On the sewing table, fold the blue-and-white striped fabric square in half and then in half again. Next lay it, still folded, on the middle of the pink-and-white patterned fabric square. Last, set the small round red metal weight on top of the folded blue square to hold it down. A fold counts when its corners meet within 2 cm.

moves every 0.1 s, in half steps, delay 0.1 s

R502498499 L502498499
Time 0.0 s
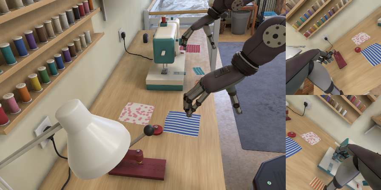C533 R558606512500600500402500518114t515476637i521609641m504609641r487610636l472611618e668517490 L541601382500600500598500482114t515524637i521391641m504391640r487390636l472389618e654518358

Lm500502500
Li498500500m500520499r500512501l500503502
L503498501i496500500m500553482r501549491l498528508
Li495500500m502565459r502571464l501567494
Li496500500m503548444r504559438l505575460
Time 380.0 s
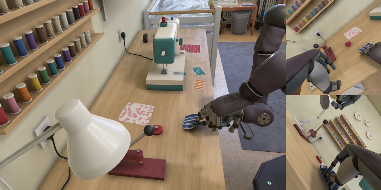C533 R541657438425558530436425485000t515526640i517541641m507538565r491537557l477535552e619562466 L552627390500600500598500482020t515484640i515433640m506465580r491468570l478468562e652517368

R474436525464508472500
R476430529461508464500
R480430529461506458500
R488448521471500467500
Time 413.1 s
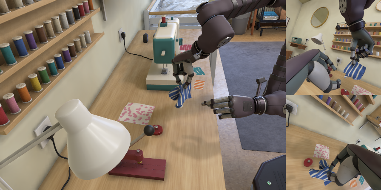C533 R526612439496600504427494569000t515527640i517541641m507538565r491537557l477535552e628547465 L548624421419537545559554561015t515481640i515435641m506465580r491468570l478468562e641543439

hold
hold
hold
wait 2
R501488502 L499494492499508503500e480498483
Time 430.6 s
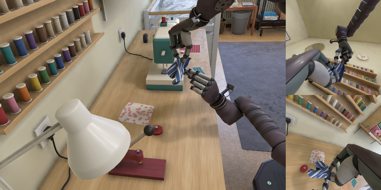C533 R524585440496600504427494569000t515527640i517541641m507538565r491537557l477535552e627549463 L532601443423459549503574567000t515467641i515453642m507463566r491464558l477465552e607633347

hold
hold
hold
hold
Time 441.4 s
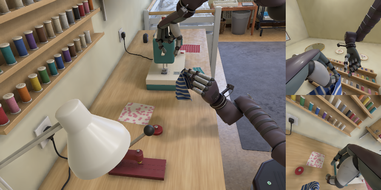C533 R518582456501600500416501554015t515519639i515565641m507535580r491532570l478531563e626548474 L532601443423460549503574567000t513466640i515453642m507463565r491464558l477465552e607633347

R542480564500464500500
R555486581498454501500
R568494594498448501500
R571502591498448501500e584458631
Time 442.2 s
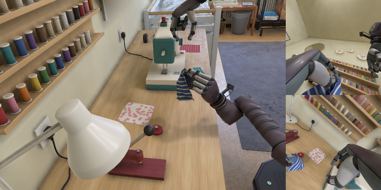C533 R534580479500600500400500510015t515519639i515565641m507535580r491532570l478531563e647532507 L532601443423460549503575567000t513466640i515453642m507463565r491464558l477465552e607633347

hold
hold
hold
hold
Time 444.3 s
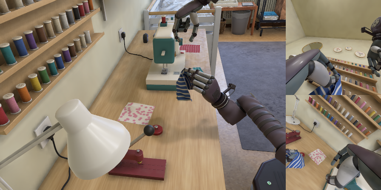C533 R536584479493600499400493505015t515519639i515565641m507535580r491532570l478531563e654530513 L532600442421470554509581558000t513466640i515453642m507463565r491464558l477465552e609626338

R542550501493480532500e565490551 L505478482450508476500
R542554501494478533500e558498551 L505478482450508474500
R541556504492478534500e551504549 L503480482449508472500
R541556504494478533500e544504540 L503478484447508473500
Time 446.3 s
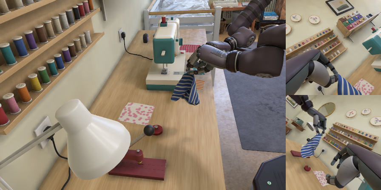C533 R557617479436571470435430470015t515519639i515565641m507535580r491532570l478531563e666532527 L533594432442571541558570459000t513464640i515454642m507463565r491464558l477465552e638535340

hold
R501496497 L501498497
hold
R501498497
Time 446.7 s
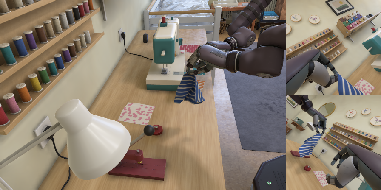C533 R556617479436571470435430470015t515519639i515565641m507535580r491532570l478531563e667532527 L533594432442571541558571459000t513464640i515454642m507463565r491464558l477465552e638535339

hold
hold
hold
hold
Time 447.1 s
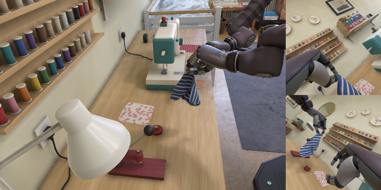C533 R556617479436571470435430470015t515519639i515565641m507535580r491532570l478531563e666532527 L533594432442571541558571459000t513464640i515454642m507463565r491464558l477465552e638535339

hold
hold
hold
hold
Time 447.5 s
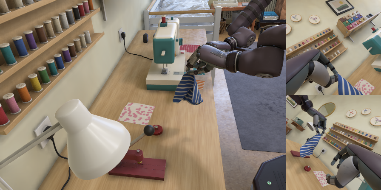C533 R556617479436571470435430470015t515519639i515565641m507535580r491532570l478531563e666532527 L533594432442571541558571459000t513464640i515454642m507463565r491464558l477465552e638535339

hold
hold
hold
hold
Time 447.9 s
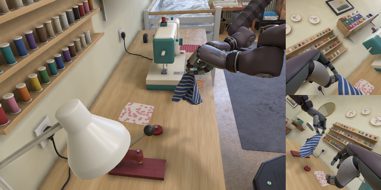C533 R556617479436571470435430470015t515519639i515565641m507535580r491532570l478531563e666532527 L533594432442571541558571459000t513464640i515454642m507463565r491464558l477465552e638535339

hold
hold
hold
hold
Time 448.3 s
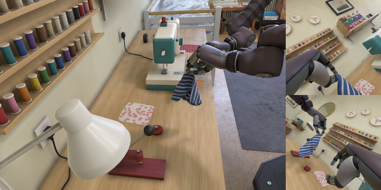C533 R556617479436571470435430470015t515519639i515565641m507535580r491532570l478531563e666532527 L533594432442571541558571459000t513464640i515454642m507463565r491464558l477465552e638535339

hold
hold
hold
hold
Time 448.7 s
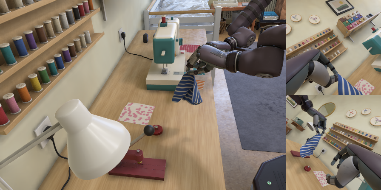C533 R556617479436571470435430470015t515519639i515565641m507535580r491532570l478531563e666532527 L533594432442571541558571459000t513464640i515454642m507463565r491464558l477465552e638535339

hold
hold
hold
hold
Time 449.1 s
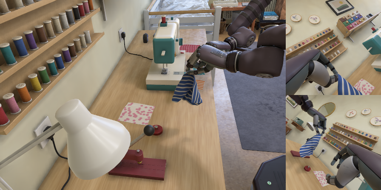C533 R556617479436571470435430470015t515519639i515565641m507535580r491532570l478531563e666532527 L533594432442571541558571459000t513464640i515454642m507463565r491464558l477465552e638535339

hold
hold
L503500497496494495500
L503500495490488488500
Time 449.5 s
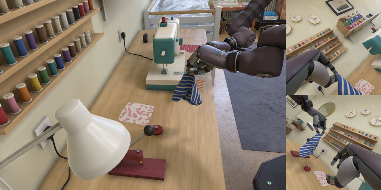C533 R556617479436571470435430470015t515519639i515565641m507535580r491532570l478531563e666532527 L533594432443572540559570459000t513464640i515454642m507463565r491464558l477465552e638534340

L504498492484482484500e527444571
L503498491481478481500e528446575
L505498488481476481500e526454574
L503496489481476481500e521462567
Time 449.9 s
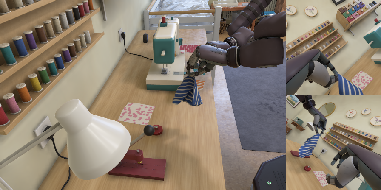C533 R556617479436571470435430470015t515519639i515565641m507535580r491532570l478531563e666532527 L533595430447581526571559461000t513464640i515454642m507463565r491464558l477465552e643525352

L503494491481476481500e513474553
L501494491481476481500e500488534
L501500491478474476500e485502519
L502504487474470471500
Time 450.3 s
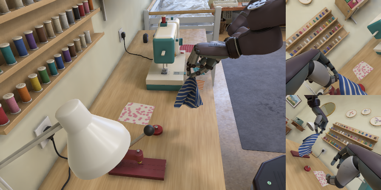C533 R556617479436571470435430470015t515519639i515565641m507535580r491532570l478531563e666532527 L533595427454588508582546467000t513464640i515454642m507463565r491464558l477465552e644522359

L502506487471466467500
L502506487470466465500
L502506487470464465500
L501506485468464466500
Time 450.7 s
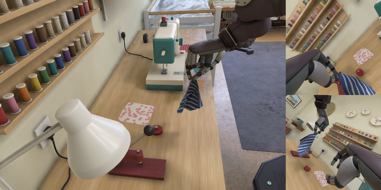C533 R556617479436571470435430470015t515519639i515565641m507535580r491532570l478531563e666532527 L534596423473595484595523479000t514463640i515454642m507463565r491464558l477465552e636525364

L501506483469464468500
L499508484469464468500
L496508482469462468500
L496508482469464468500
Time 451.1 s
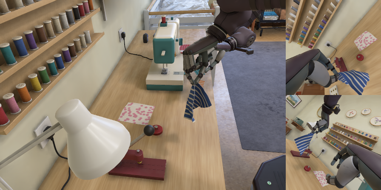C533 R556617479436571470435430470015t515519639i515565641m507535580r491532570l478531563e667532527 L534598419498593464600502498000t514463640i515453642m507463565r491464558l477465552e625531373

L496508482469466470500
L499508484472468473500
L500508485476474478500
L500506487482478483500
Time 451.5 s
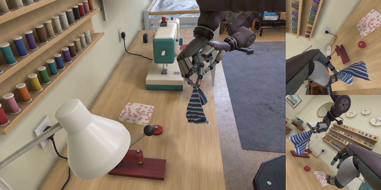C533 R556617479436571470435430470015t515519639i515565641m507535580r491532570l478531563e667532527 L535599416522585451597486519000t514463639i515453642m507463565r491464558l477465552e616539385

L501502491488488489500
hold
hold
hold
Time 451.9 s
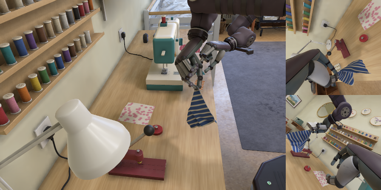C533 R556617479436571470435430470015t515519639i515565641m507535580r491532570l478531563e667532527 L535599415529581448595482525000t514463639i515453642m507463565r491464558l477465552e613542388

hold
hold
hold
L499500498
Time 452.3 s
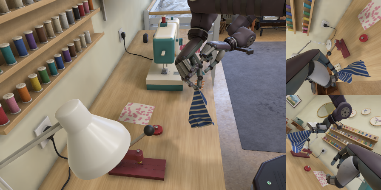C533 R556617479436571470435430470015t515519639i515565641m507535580r491532570l478531563e667532527 L535599415528581448595482525000t514463639i515453642m507463565r491464558l477465552e613542389

hold
hold
hold
hold
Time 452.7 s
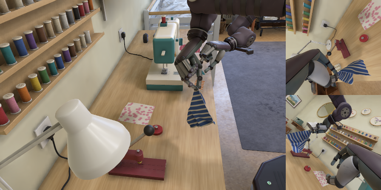C533 R556617479436571470435430470015t515519639i515565641m507535580r491532570l478531563e667532527 L535600415528581448595482525000t514463639i515453642m507463565r491464558l477465552e613542389

hold
hold
hold
hold
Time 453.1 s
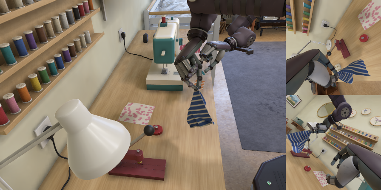C533 R556617479436571470435430470015t515519639i515565641m507535580r491532570l478531563e667532527 L535600415528581448595482525000t514463639i515453642m507463565r491464558l477465552e613542389

hold
R500496487503500491500
R498494473507502481500
R494492462511504469500
R494492460514508460500
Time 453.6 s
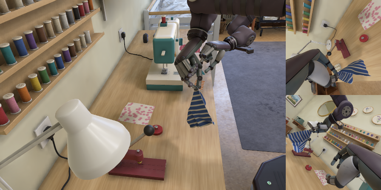C533 R556617477441576472431435469015t515519639i515565641m507535580r491532570l478531563e667530525 L535599415528581448595482525000t514463639i515453642m507463565r491464558l477465552e613542389

R492490461516514453500
R492490461513522450500
R492490463510528453500
R493492464505534456500
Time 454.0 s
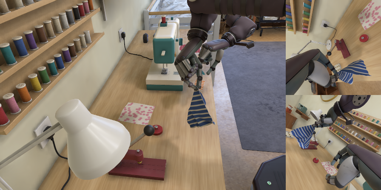C533 R556617470463591483413459472015t515519639i515565641m507535580r491532570l478531563e666528521 L535599415528581448595482525000t514463639i515453642m507463565r491464558l477465552e613542389

R497494463500540466500
R499494463495548477500e474478431
R502496466493552492500e483474428 L501498502
R502496472490552503500e488476428 L501498508
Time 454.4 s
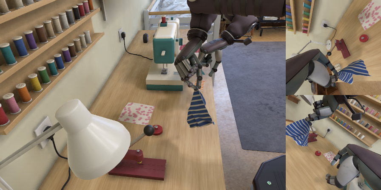C533 R556616464479597488403478495015t515519639i515565641m507535580r491532570l478531563e662525511 L535600415528581448595482525000t514463639i515453642m507463565r491464558l477465552e613542389

R503496476487550512500 L499498515
R503496478483548520500 L500498519
R505500477479546528500 L499498523
R505502477473544534500 L498498526
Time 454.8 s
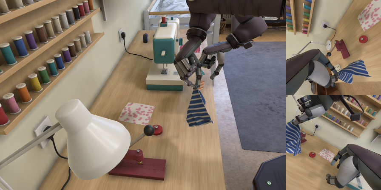C533 R555616460469594488408473527015t515519639i515565641m507535580r491532570l478531563e661522502 L534599417528581448595482525000t514463639i515453642m507463565r491464558l477465552e612544391

R507504477462544539500 L497500528
R507504477451542543500 L495498529
R508508472444538543500 L495500531
R510514465439534540500 L495498531
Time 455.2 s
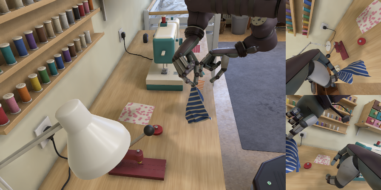C533 R555616456444580478426464557015t515519639i515565641m507535580r491532570l478531563e657523497 L533599422528581448595482525000t514463639i515453642m507463565r491464558l477465552e611546396

R510518459436530537500 L498500528
R509522457436528535500 L499498523
R508520460440526534500 L500498515
R507520462445524532500
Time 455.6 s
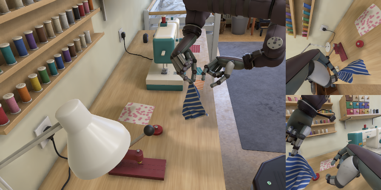C533 R555618448424554465446476580015t515519639i515565641m507535580r491532570l478531563e646529492 L532600427528581448595482525000t514463639i515453642m507463565r491464558l477465552e610549400

R507516468454522527500 L501498502
R506512473462516520500
R505506482475510514500
hold
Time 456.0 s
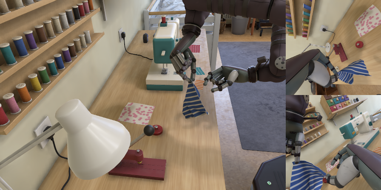C533 R555620443413532463459492591015t515519639i515565641m507535580r491532570l478531563e637536488 L532599428528581448595482525000t514463639i515453642m507463565r491464558l477465552e610549401

hold
R502500499
hold
hold
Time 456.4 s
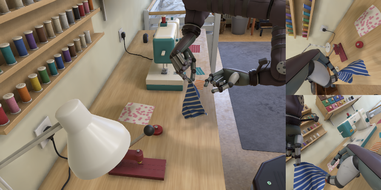C533 R555620442412529463460494591015t515519639i515565641m507535580r491532570l478531563e636537487 L532599428528581448595482525000t514463639i515453642m507463565r491464558l477465552e610549401

hold
L504498501
hold
hold
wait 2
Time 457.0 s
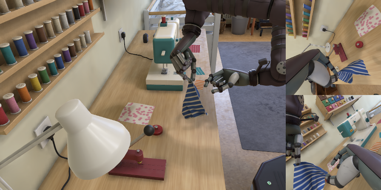C533 R555620442412529463460494591015t515519639i515565641m507535580r491532570l478531563e636537487 L532599428528581448595482525000t514463639i515453642m507463565r491464558l477465552e610549401

hold
hold
hold
R484504495
R463510491
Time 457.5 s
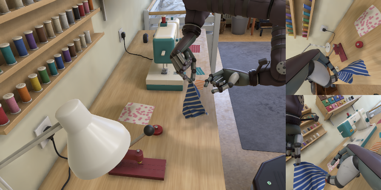C533 R555620442412529463460494591015t515519639i515565641m507535580r491532570l478531563e635537487 L532599428528581448595482525000t514463639i515453642m507463565r491464558l477465552e610549401

R451514484
R450514482
R458512482
R466510486
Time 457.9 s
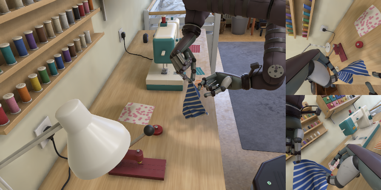C533 R546623439412529463460494591015t515519639i515565641m507535580r491532570l478531563e631541485 L532599428528581448595482525000t514463639i515453642m507463565r491464558l477465552e610549401

R475508489
R483504493
hold
hold
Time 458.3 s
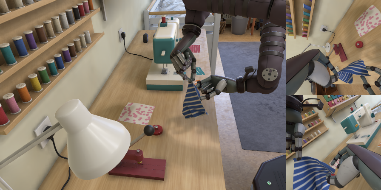C533 R542624437412529463460494591015t515519639i515565641m507535580r491532570l478531563e629544483 L532599428528581448595482525000t514463639i515453642m507463565r491464558l477465552e610549401

L503498501
Rt500505500i500494500
hold
Rt500505500i500494499
Rt500504500i500494499
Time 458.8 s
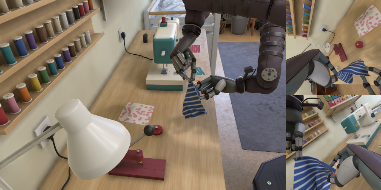C533 R542624437412529463460494591008t515524639i515559641m507535580r491532570l478531563e629544483 L532599428528581448595482525000t514463639i515453642m507463565r491464558l477465552e610549401

Rt500504500i500494500
Rt500504500
Rt500504500i500495500
Rt500504500i500494500
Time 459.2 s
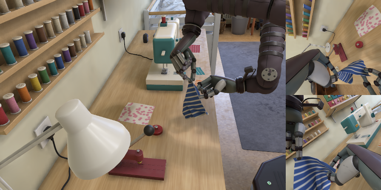C533 R542624437412529463460494591000t515529640i515553641m507535580r491532570l478531563e629544483 L532599428528581448595482525000t514463639i515453642m507463565r491464558l477465552e610549401

Rt500504500i500494500
Rt500504500i500494500
Rt500504500i500494500
Rt500504500i500494500
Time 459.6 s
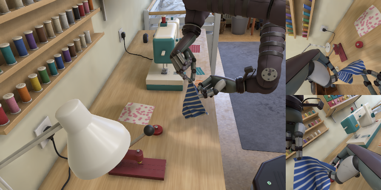C533 R542624437412529463460494591000t515532640i515547642m507535580r491532570l478531563e629544483 L532599428528581448595482525000t514463639i515453642m507463565r491464558l477465552e610549401

Rt500506500
Rt501502499i501496498
Rt501507498i502491496m500500499r500500499l500500499
Rt501511496i502487494m500500496r500500496l500500497
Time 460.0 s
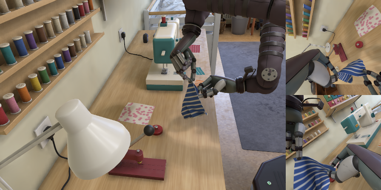C533 R542624437412529463460494591000t515533640i515545642m507535580r491532570l478531563e629544483 L532599428528581448595482525000t514463639i515453642m507463565r491464558l477465552e610549401

Rt501513497i502487494
Rm500500496r500500496l500500497
Rm500500496r500501496l500501497
Rm500500496l500501497
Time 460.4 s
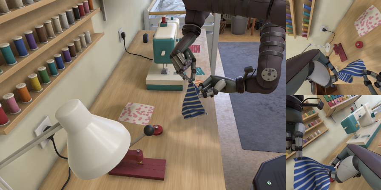C533 R542624437412529463460494591000t515534640i515545642m507535575r491533565l478532559e629544483 L532599428528581448595482525000t514463639i515453642m507463565r491464558l477465552e610549401

Rm500500496r500501497l500501497
Rm500500496r500501497l500501497
R503498503m500500496r500501497l500501497 L504498499503500501500
R505500509503496497500m500500496r500501497l500501497 L506500500505502503500
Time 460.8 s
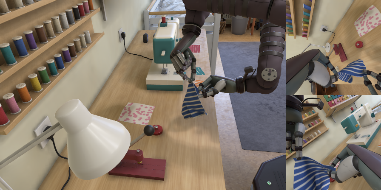C533 R542624437412529463460494591000t515534640i515545642m507536570r491534561l478533555e629544483 L532600428528581448595482525000t514463639i515453642m507463565r491464558l477465552e610549400

R505500517509490495500m500501497r500501497 L511504501513506506500
R508498525514484491500m500501497r500501498l499501499 L514506504518508509500
R510498532518480490500m500501498r500502499l499502499 L518508503525510511500
R512498536519476488500m500501498 L520512502527512512500
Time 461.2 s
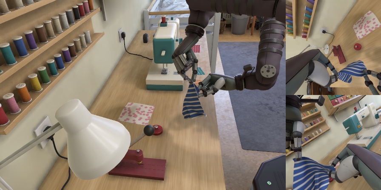C533 R543625441416535458452489587000t515534640i515545642m507537566r491536558l477535552e633540487 L534601429522586455597485519000t514463640i515453642m507463565r491464558l477465552e612544393

R513498540521474487500 L521514502529514512500
R512496538521474487500 L522516503529514512500
R513496540523474486500 L522516503531514513500
R512494538523474486500 L522518503531514513500
